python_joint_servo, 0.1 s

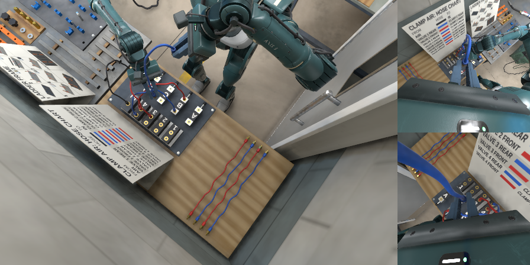R joints 89 31 -83 106 80 -59 16, 487 24 276, 31 53 -79, 87 -49 1, 14. L joints 132 43 -76 94 119 -89 15, 409 114 596, 40 -47 -79, -76 -64 0, 12. Torso joints 487. Base. Camera 640 366 1208, -15 -12 -98, -62 79 0
right.servo_j([1.548, 0.535, -1.456, 1.844, 1.397, -1.038, 0.287])
right.gripper.move(0.014)
left.servo_j([2.299, 0.753, -1.334, 1.647, 2.081, -1.551, 0.263])
left.gripper.move(0.012)
torso.move(0.487)
base.move(0.000, 0.000, 0.000)

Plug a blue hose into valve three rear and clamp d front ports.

right.servo_j([1.555, 0.538, -1.455, 1.857, 1.387, -1.046, 0.318])
right.gripper.move(0.000)
left.servo_j([2.286, 0.756, -1.334, 1.650, 2.077, -1.544, 0.252])
left.gripper.move(0.000)
